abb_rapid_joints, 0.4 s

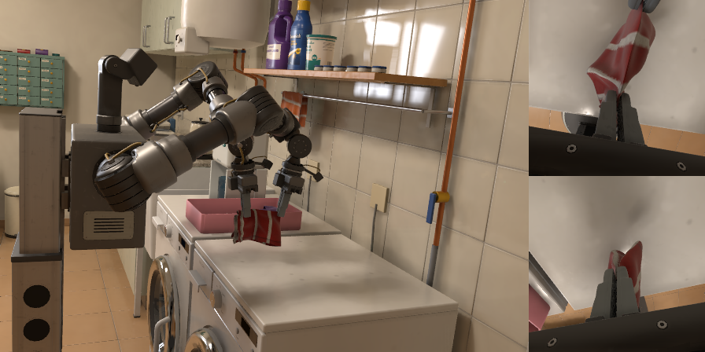R joints 121 -7 -125 67 -71 53 -20, 552 -33 989, -19 0 -98, 0 -100 0, 3. L joints 131 -6 -110 106 -59 24 23, 443 -33 989, 15 0 -99, 1 -100 0, 4. Torso joints 636. Base. Camera -46 -1429 1375, 35 92 -18, 94 -34 8
T_ROB_R: MoveAbsJ [121.1,-6.8,-125.1,67.1,-70.8,53.5,-20.3], vmax, fine, tool0;
T_ROB_R: g_MoveTo 3.1;
T_ROB_L: MoveAbsJ [130.7,-5.8,-110.2,105.6,-58.8,24.4,22.8], vmax, fine, tool0;
T_ROB_L: g_MoveTo 3.9;
Set_torso [636.0];
Set_base [0.0,0.0,0.0];

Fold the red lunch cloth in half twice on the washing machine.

T_ROB_R: MoveAbsJ [121.1,-6.7,-125.1,67.1,-70.8,53.5,-20.4], vmax, fine, tool0;
T_ROB_R: g_MoveTo 0.0;
T_ROB_L: MoveAbsJ [130.6,-6.1,-110.0,105.3,-58.9,25.0,22.8], vmax, fine, tool0;
T_ROB_L: g_MoveTo 5.4;
